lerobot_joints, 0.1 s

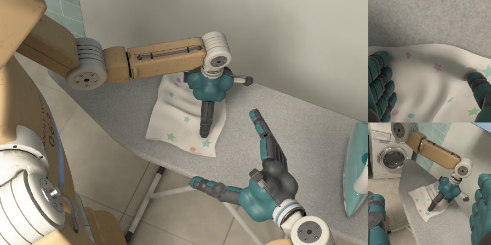R joints 20 31 91 104 -98 -3, 460 -153 1205, -14 93 -34, 90 26 34, 156, tips 0 -96 181, 43 93 184, 14 93 184, -14 93 184, -43 93 184. L joints 31 -2 63 0 -92 74, 556 153 906, 0 1 -100, -44 -90 -1, 135, tips 0 82 180, 43 -78 184, 14 -78 184, -14 -78 184, -43 -78 184. Torso joints 740. Camera 113 -587 2240, 23 46 -86, 92 -38 5
{"right_j1.pos": 20.0, "right_j2.pos": 31.4, "right_j3.pos": 90.8, "right_j4.pos": 104.5, "right_j5.pos": -98.1, "right_j6.pos": -3.3, "right_grip.pos": 100, "right_thumb_x.pos": 0.0, "right_thumb_y.pos": -95.9, "right_thumb_z.pos": 180.6, "right_index_x.pos": 42.7, "right_index_y.pos": 93.0, "right_index_z.pos": 183.6, "right_middle_x.pos": 14.2, "right_middle_y.pos": 93.0, "right_middle_z.pos": 183.6, "right_ring_x.pos": -14.2, "right_ring_y.pos": 93.0, "right_ring_z.pos": 183.6, "right_little_x.pos": -42.7, "right_little_y.pos": 93.0, "right_little_z.pos": 183.6, "left_j1.pos": 30.7, "left_j2.pos": -2.3, "left_j3.pos": 63.1, "left_j4.pos": -0.1, "left_j5.pos": -92.2, "left_j6.pos": 73.9, "left_grip.pos": 86, "left_thumb_x.pos": 0.0, "left_thumb_y.pos": 82.1, "left_thumb_z.pos": 180.4, "left_index_x.pos": 42.7, "left_index_y.pos": -78.4, "left_index_z.pos": 183.8, "left_middle_x.pos": 14.2, "left_middle_y.pos": -78.4, "left_middle_z.pos": 183.8, "left_ring_x.pos": -14.2, "left_ring_y.pos": -78.4, "left_ring_z.pos": 183.8, "left_little_x.pos": -42.7, "left_little_y.pos": -78.4, "left_little_z.pos": 183.8, "t1.pos": 740.0}

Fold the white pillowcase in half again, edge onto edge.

{"right_j1.pos": 20.0, "right_j2.pos": 31.5, "right_j3.pos": 90.9, "right_j4.pos": 104.5, "right_j5.pos": -98.0, "right_j6.pos": -3.3, "right_grip.pos": 100, "right_thumb_x.pos": 0.0, "right_thumb_y.pos": -95.8, "right_thumb_z.pos": 180.6, "right_index_x.pos": 42.7, "right_index_y.pos": 92.8, "right_index_z.pos": 183.7, "right_middle_x.pos": 14.2, "right_middle_y.pos": 92.8, "right_middle_z.pos": 183.7, "right_ring_x.pos": -14.2, "right_ring_y.pos": 92.8, "right_ring_z.pos": 183.7, "right_little_x.pos": -42.7, "right_little_y.pos": 92.8, "right_little_z.pos": 183.7, "left_j1.pos": 30.5, "left_j2.pos": -2.4, "left_j3.pos": 65.0, "left_j4.pos": -0.2, "left_j5.pos": -93.9, "left_j6.pos": 74.2, "left_grip.pos": 86, "left_thumb_x.pos": 0.0, "left_thumb_y.pos": 80.9, "left_thumb_z.pos": 180.8, "left_index_x.pos": 42.7, "left_index_y.pos": -78.5, "left_index_z.pos": 184.2, "left_middle_x.pos": 14.2, "left_middle_y.pos": -78.5, "left_middle_z.pos": 184.2, "left_ring_x.pos": -14.2, "left_ring_y.pos": -78.5, "left_ring_z.pos": 184.2, "left_little_x.pos": -42.7, "left_little_y.pos": -78.5, "left_little_z.pos": 184.2, "t1.pos": 739.9}
